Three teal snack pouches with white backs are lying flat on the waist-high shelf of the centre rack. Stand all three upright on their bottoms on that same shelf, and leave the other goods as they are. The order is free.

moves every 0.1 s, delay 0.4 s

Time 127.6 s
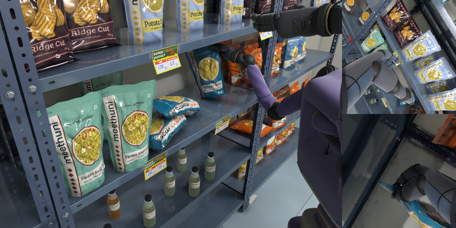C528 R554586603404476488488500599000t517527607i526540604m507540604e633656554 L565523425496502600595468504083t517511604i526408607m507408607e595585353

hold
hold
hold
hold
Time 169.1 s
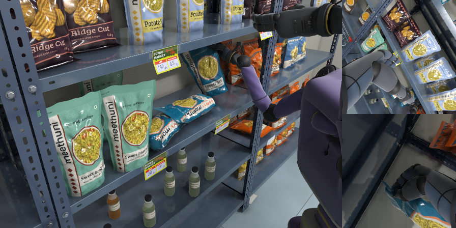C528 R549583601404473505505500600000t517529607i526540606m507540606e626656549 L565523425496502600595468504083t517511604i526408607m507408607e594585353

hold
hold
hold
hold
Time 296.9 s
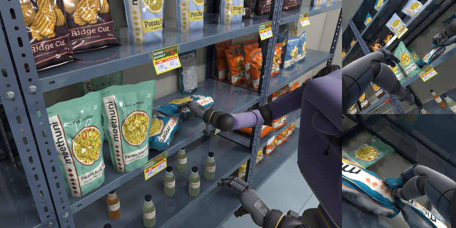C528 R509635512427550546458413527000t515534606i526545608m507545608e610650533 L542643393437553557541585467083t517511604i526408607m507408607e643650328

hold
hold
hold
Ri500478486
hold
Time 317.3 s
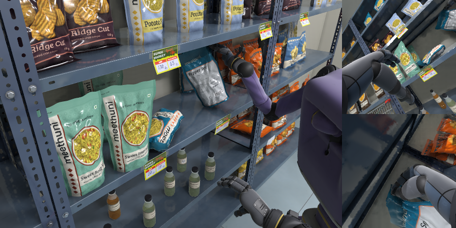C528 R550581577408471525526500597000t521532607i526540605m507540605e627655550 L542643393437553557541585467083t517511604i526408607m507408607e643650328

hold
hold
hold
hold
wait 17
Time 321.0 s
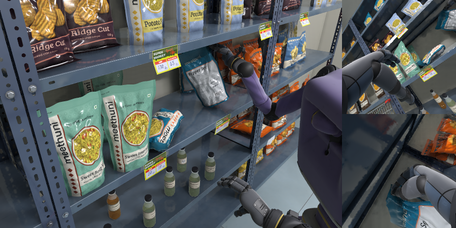C528 R550581577408471525526500597000t521532607i526540605m507540605e627655550 L542643393437553557541585467083t517511604i526408607m507408607e643650328

hold
hold
hold
hold
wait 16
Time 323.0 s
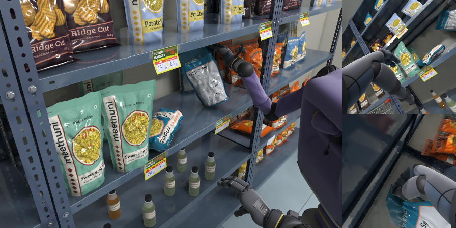C528 R550581577408471525526500597000t521532607i526540605m507540605e627655550 L542643393437553557541585467083t517511604i526408607m507408607e643650328

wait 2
R504498499
R507498498500500501500
R511499496
R514500495500501501500
R517500494500501502500
R518501494
R518501495500501502500e511507500
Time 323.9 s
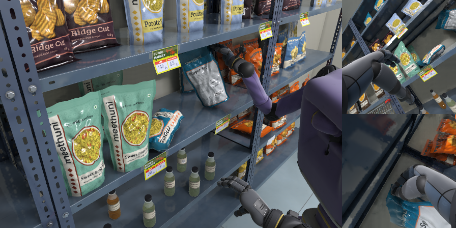C528 R551581576408471525526500597000t521532607i526540605m507540605e627655550 L542643393437553557541585467083t517511604i526408607m507408607e643650328

R517502495501501502500e511507501
R517503495
R517504495500500502500
R517504495500501502500
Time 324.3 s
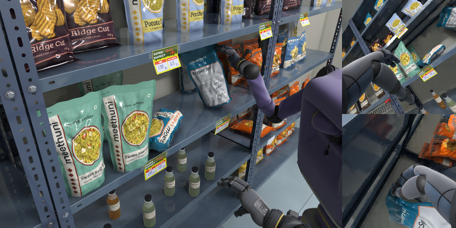C528 R558582574408469526527500596000t521532607i526540605m507540605e631658549 L542643393437553557541585467083t517511604i526408607m507408607e643650328

R518505495500501502500
R517505496
R515505497500500501500e514506499
R512504497500501501500e511504499
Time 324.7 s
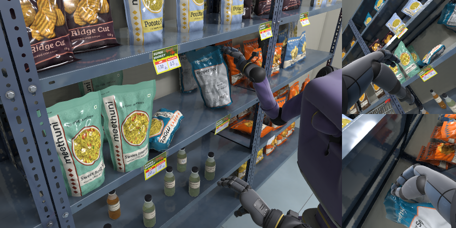C528 R565584572409467526528500596000t521532607i526540605m507540605e636662549 L542643393437553557541585467083t517511604i526408607m507408607e643650328

R508502498500501501500
R504500499
R502499500
hold
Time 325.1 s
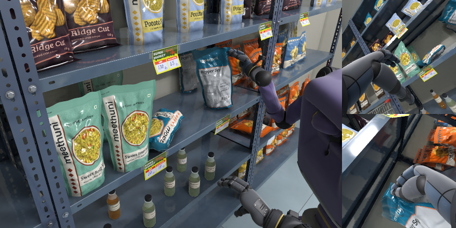C528 R572587570410465527529500596000t522532607i526540605m507540605e642665547 L542643393437553557541585467083t517511604i526408607m507408607e643650328

hold
hold
hold
hold
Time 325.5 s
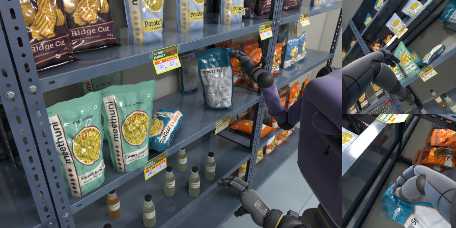C528 R574588569411464528529500596000t521532607i526540605m507540605e644666547 L542643393437553557541585467083t517511604i526408607m507408607e643650328

hold
hold
hold
hold
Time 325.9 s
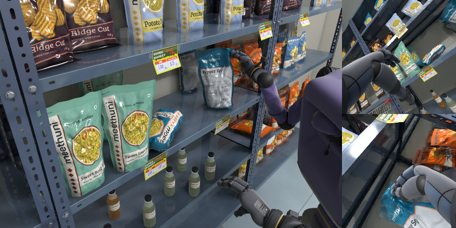C528 R574588569411464528529500596000t521532607i526540605m507540605e645666547 L542643393437553557541585467083t517511604i526408607m507408607e643650328

hold
hold
hold
hold
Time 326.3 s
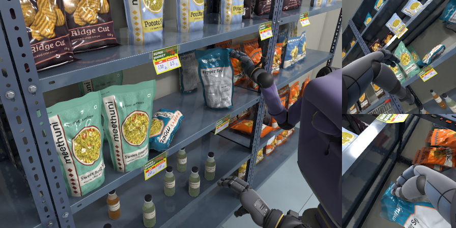C528 R574588569411464528529500596000t521532607i526540605m507540605e644666547 L542643393437553557541585467083t517511604i526408607m507408607e643650328

hold
hold
hold
hold
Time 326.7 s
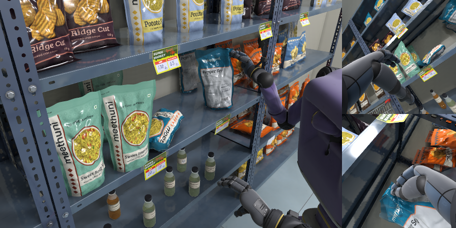C528 R574588569411464528529500596000t522532607i526540605m507540605e644666547 L542643393437553557541585467083t517511604i526408607m507408607e643650328

hold
hold
R503500500t500528487i500487492m500494497
R504502500t497513494i500500498m500505500
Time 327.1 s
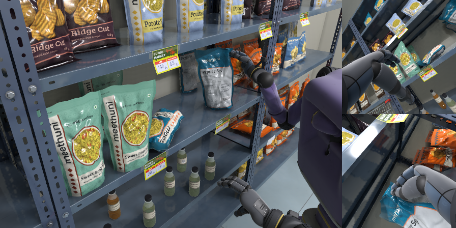C528 R574588569411464528529500596000t522532607i526540605m507540605e644666547 L542643393437553557541585467083t517511604i526408607m507408607e643650328

R503502500t495494499i500512501m500513501
R502501500t495485499i500521501m500523501
R500501500t496482500i500520501m500521501
R499500500t499486500i500518500m500517500
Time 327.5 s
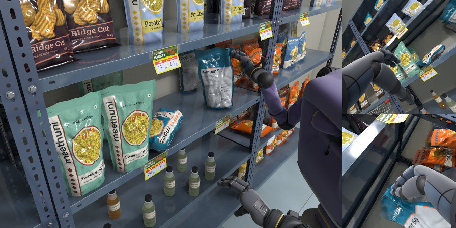C528 R574588569411464528529500596000t522532607i526540606m507540606e645666547 L542643393437553557541585467083t517511604i526408607m507408607e643650328

R497500500t500495500i500511499m500511499
R496501500i500507499
R496501500i500503499
R497500500m500500499
